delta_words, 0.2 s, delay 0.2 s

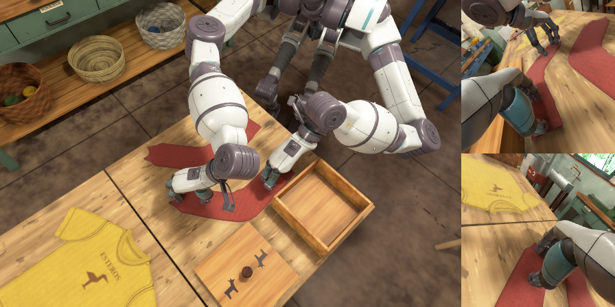R -85 833 326, -2 100 0, -99 -2 16, 51, tips 22 22 153, 30 93 155, 6 94 154. L 172 833 411, -1 100 -2, 68 2 74, 54, tips 21 -20 153, 30 -94 154, 6 -95 154. Camera 855, 3 87 50, 100 -4 0

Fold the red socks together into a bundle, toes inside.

R right 8 down 5 near 1 tipaway 0 close 13t500506500i500491500m500492500 L left 6 down 4 near 7 tipaway 0 close 12t500495500i500506500m500507500
